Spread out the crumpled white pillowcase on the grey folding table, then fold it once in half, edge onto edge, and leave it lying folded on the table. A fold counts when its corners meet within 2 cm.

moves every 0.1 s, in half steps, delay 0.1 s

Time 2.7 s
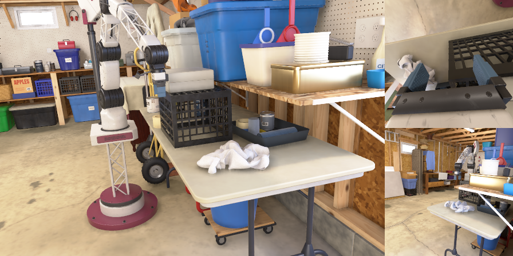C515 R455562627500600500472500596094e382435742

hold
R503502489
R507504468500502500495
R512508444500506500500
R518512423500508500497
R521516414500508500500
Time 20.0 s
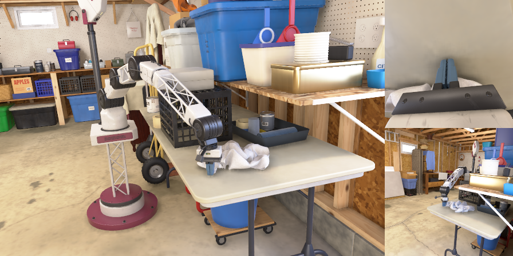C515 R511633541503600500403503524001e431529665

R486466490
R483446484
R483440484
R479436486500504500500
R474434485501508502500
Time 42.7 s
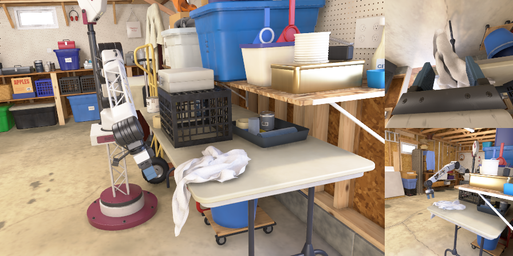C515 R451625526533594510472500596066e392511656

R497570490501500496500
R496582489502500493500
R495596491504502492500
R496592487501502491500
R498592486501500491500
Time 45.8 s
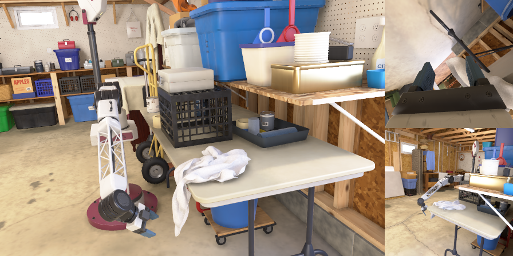C515 R451677517564569534513447584066e386571635

R501506496526520496500
R503504495526520496500
R503506495525520494500
R501506496525520494500
R501506496524520497500
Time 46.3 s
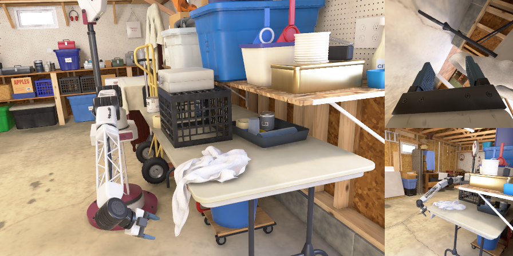C515 R451679516573557536524428565066e383579633

R503506495524520497500
R503504495525520494500
R503506495525520494500
R503508495524520497500
R503506495524520497500
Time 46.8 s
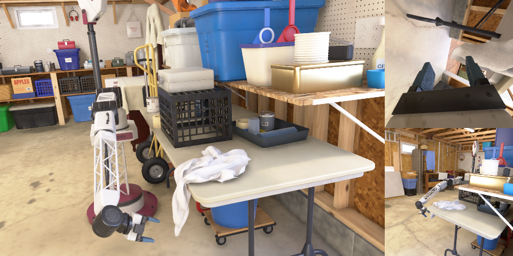C515 R452681515582546534531414541066e382584633

R503506495526520496500
R502504493524518495500
R500504494522518495500
R501504496520516496500
R501504497514512498500
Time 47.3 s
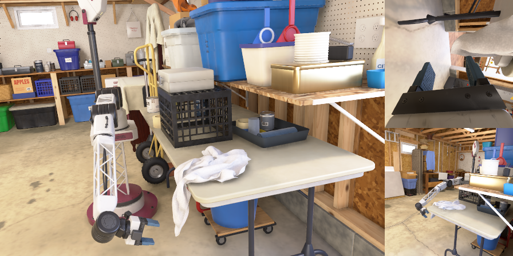C515 R452682514589536528533407515066e380586632

hold
R499500498502502499500
hold
hold
R516506503502500493492
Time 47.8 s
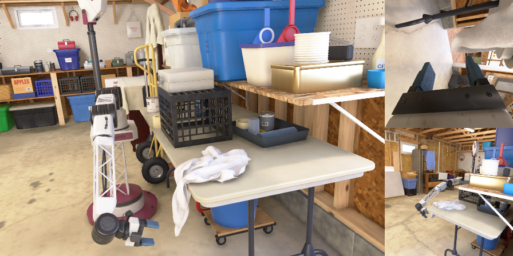C515 R452682513590534526533406509066e380586632

R534514508504500486478
R550524512506500479500
R560522511507500475482
R559522513506500479500
R550514512504500486500
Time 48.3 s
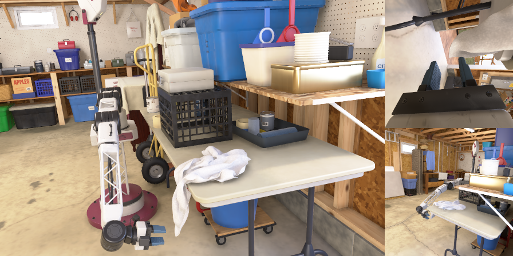C515 R464687515594518528518402505040e386601634

R545508511
R547512515
R543506512
R535508510
R521504506
